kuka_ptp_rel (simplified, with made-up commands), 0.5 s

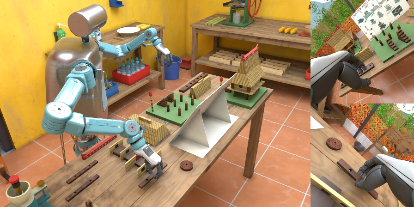R joints 103 109 -119 122 34 -55 82, 349 -556 802, 0 0 -100, 69 -72 0, 13, tips 15 31 124, 24 60 125, 6 59 125. L joints 53 47 -18 103 68 -88 -9, 548 294 937, 0 0 -100, -79 61 0, 27, tips 16 -26 124, 24 -68 126, 6 -68 125. Torso joints 231. Base. Camera 271 -1427 1641, 10 86 -50, 99 -14 -5

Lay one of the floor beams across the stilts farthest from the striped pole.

R: PTP_REL {A1 2.74, A2 -3.95, A3 7.50, A4 12.18, A5 6.77, A6 -10.19, A7 -6.00}
R: GRIP(0.2)
L: PTP_REL {A1 -0.04, A2 -0.11, A3 -0.13, A4 -0.16, A5 -0.13, A6 0.10, A7 -0.08}
SET_torso({t1 0.9})
